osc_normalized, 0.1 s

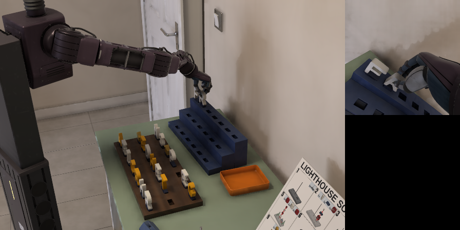R 660 -132 182, 4 0 -100, 95 -30 4, 8, tips 12 28 104, 20 49 105, 5 49 105, -8 35 47, -19 35 42. Base. Camera -541 -1447 1063, 54 69 -48, 77 -64 -4

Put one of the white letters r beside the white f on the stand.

[0.000, -0.002, -0.014, 0.000, 0.000, 0.000, 1.00, 0.000, 0.000, 0.000, 0.000, 0.000, 0.000, 0.000, 0.000, 0.000, 0.000, 0.000, 0.000, 0.000, 0.000, 0.000, 0.000, 0.000, 0.000]
